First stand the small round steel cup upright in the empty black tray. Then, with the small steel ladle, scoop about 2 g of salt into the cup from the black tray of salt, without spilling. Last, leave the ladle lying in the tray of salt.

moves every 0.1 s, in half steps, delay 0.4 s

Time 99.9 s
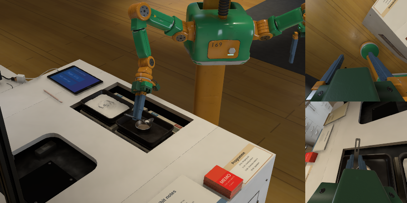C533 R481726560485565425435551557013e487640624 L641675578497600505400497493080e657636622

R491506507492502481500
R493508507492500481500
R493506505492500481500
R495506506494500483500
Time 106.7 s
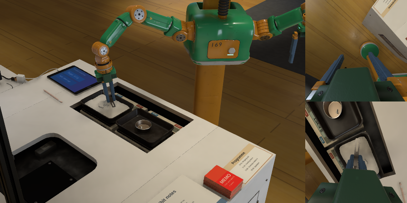C533 R454729595510600499405509470013e484643627 L640675578497600505400498493080e657636622

R493512509503492506500
R495516508502496504500
R497522506500498504500
R499526506
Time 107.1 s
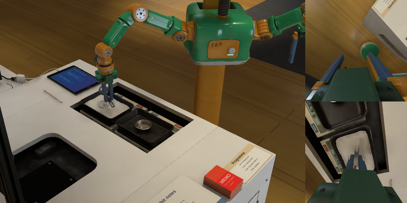C533 R451731598499600505409502459013e485642625 L640675578497600505400498493080e657636622

R500522502
R500514500500500500500
R500508500
R502504502
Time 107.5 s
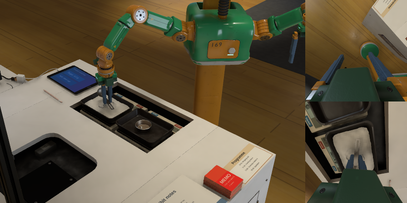C533 R450735599495600506411499455013e485643625 L640675578497600505400498493080e657636622

hold
hold
hold
hold
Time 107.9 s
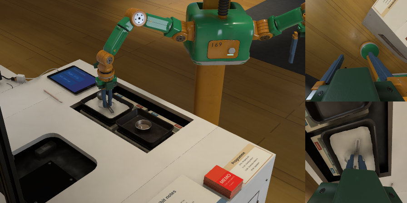C533 R449739599495600507411499455013e484646624 L640675578497600505400498493080e657636622

hold
hold
R502500502
R502502500500500500517
